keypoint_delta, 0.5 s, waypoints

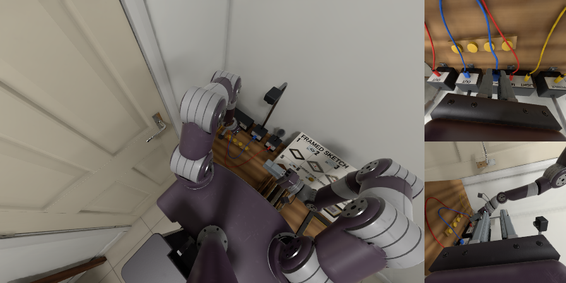R 244 661 215, -73 1 68, -1 -100 0, 24. L 147 832 488, 35 91 24, -57 0 82, 16. Base. Camera 932, 0 90 44, 100 0 0

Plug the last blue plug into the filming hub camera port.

R500500500501500500501500499 L535546516493498502481499533 B500500500
